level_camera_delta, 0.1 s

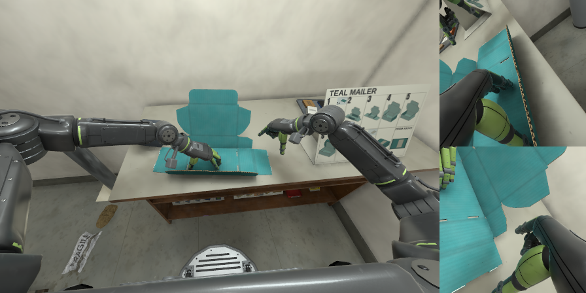R 206 444 408, -5 100 7, -62 -9 78, 71, tips 15 -12 123, 15 105 124, 6 43 74, -10 40 66, -21 38 62. L -64 513 333, -1 100 0, -99 -1 -14, 96, tips 15 12 123, 21 -102 125, 4 -106 126, -13 -107 122, -28 -104 102. Base. Head -4 49. Camera 1353, 0 75 66, 100 0 0

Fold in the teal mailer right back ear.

R500500500t500500500i500500500m500500501r500500500l500500499 Lt500500500i500496498m500500500r500500500l500500500 B496500500
